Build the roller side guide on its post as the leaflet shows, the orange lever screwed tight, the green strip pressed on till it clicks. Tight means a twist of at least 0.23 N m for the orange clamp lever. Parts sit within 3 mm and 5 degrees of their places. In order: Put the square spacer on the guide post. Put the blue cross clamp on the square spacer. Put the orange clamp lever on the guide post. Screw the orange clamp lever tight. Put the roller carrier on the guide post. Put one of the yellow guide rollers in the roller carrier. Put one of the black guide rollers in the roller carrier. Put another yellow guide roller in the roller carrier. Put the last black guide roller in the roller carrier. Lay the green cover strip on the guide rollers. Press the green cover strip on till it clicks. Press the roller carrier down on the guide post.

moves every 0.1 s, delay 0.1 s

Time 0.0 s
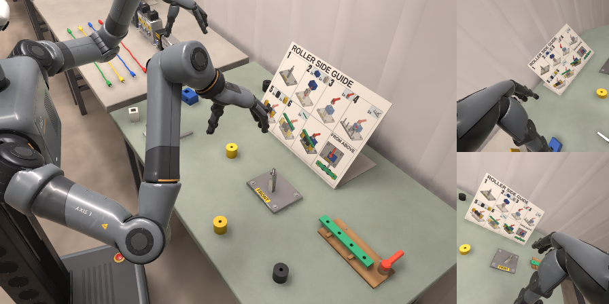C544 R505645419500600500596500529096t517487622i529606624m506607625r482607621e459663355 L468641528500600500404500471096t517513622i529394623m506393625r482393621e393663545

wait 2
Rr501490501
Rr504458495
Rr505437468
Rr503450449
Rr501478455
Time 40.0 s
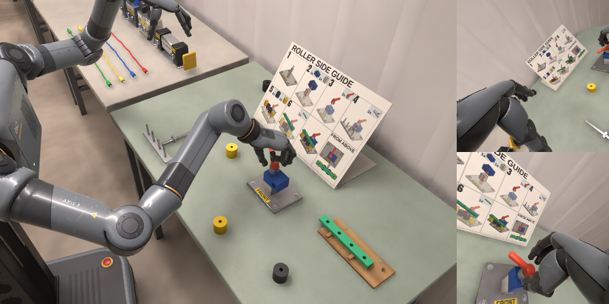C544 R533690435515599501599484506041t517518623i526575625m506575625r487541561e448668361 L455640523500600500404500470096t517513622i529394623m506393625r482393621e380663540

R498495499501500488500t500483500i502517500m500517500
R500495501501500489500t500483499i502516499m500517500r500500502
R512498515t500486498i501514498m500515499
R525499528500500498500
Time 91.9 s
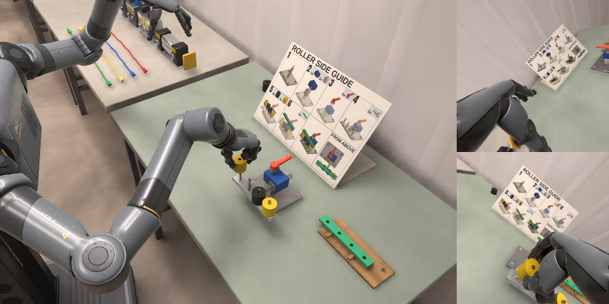C544 R508684429502600503584497555030t517522623i526569625m506568624r486543557e444658337 L455640523500600500404500470096t517513622i529394623m506393625r482393621e380662540

R501498501
R501498501499500500500
hold
R499499500
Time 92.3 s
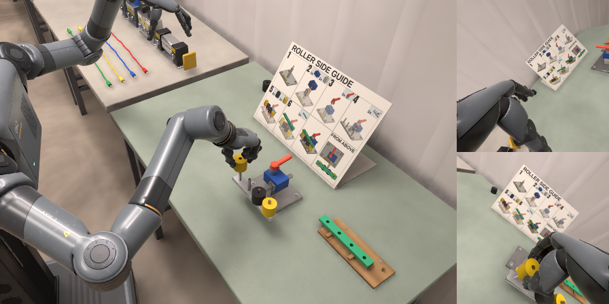C544 R509684430502600502584498555030t517522623i526569625m506568624r486543557e444657338 L455641524500600500404500470096t517513622i529394623m506393625r482393621e380662540

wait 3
R500501500
R499503499501500499500
R499505500
R500505500
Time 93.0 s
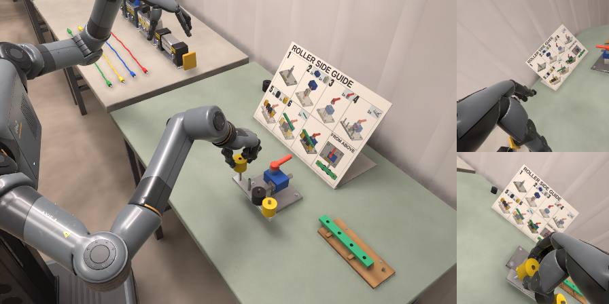C544 R509684430502600502584497555030t517522623i526569625m506568624r486543557e444658338 L455641524500600500404500470096t517513622i529394623m506393625r482393621e380662540

R500505500
R500505500
hold
hold
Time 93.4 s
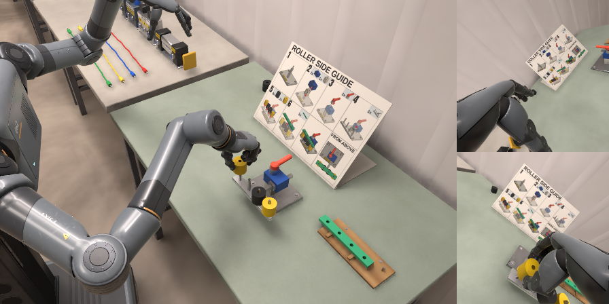C544 R509687430503600502584497555030t517522623i526569625m506568624r486543557e443659337 L455640524500600500404500470096t517513622i529394623m506393625r482393621e380662540

hold
R500508500
R501517500
R501520500
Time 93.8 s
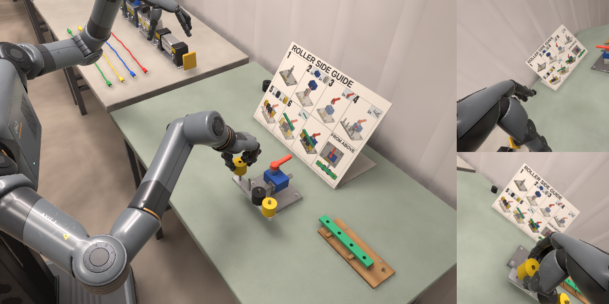C544 R509688430503600502584497555030t517522623i526569625m506568624r486543557e443659337 L455640524500600500404500470096t517513622i529394623m506393625r482393621e380662540

R500518501
R500514500
R500509500
hold
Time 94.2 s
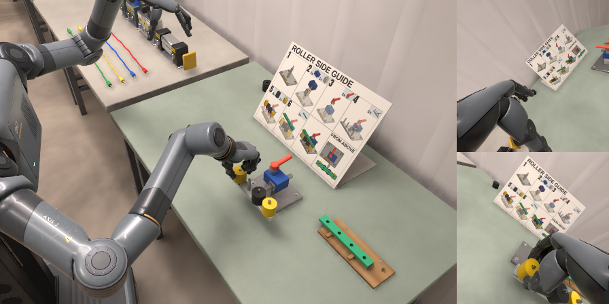C544 R509696430502600502584497555030t517522623i526569625m506568624r486543557e442663337 L455641523500600500404500470096t517513622i529394623m506393625r482393621e380662540

hold
R500500500
hold
hold
